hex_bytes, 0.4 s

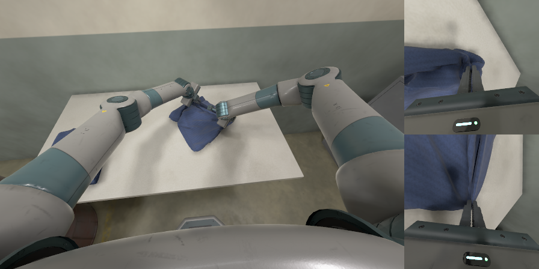R 170 706 601, 28 82 50, 49 -57 66, 5. L -24 681 732, 28 82 50, 49 -57 66, 5. Base. Head -5 55. Camera 1560, 0 82 57, 100 0 0

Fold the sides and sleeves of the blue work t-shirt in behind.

80080080080A804806D858007FC7F980A80E7EAD79800800800800800
